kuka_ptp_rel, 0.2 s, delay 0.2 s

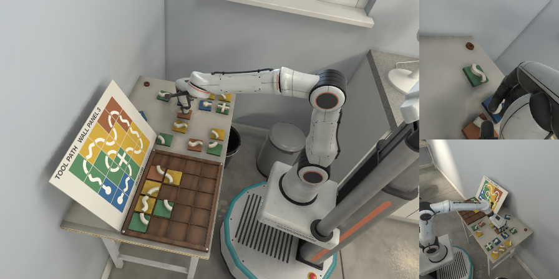R joints -3 9 104 -60 58 63, 657 -83 36, 4 -5 -100, 61 -79 6, 7, tips 24 46 155, 25 87 157, 9 62 105, -14 57 93, -30 56 84. Torso joints 281. Base. Camera 312 756 930, 14 -62 -77, -93 -35 11

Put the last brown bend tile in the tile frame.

PTP_REL {A1 0.03, A2 0.47, A3 0.81, A4 -0.42, A5 -1.12, A6 1.49}
GRIP(6.5)
